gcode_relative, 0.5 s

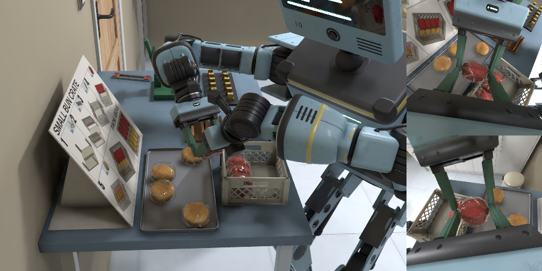R 505 -120 131, 15 73 -67, 98 -20 0, 64. L 510 -95 143, -14 -66 -74, -98 20 0, 67. Base. Camera 1172 625 756, -57 -65 -51, -76 65 1

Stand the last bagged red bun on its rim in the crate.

T1 G91 G1 X0.0 Y0.0 Z0.0 A0.0 B0.0 C0.0 S61.3
T2 G91 G1 X-0.1 Y-0.3 Z-0.1 A0.0 B0.0 C0.0 S58.1
